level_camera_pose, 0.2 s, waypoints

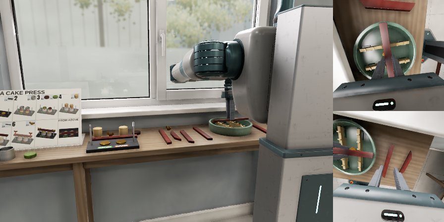R 577 264 1329, 0 100 0, 96 0 28, 39. L 383 324 1306, 4 99 -14, 29 -15 -94, 24. Base. Camera 401, 0 21 98, 100 0 0
R644566582500600500596500528039 L596581576504599486529485406024 B500500500

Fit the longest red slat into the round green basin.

L595582576504599486530485406000
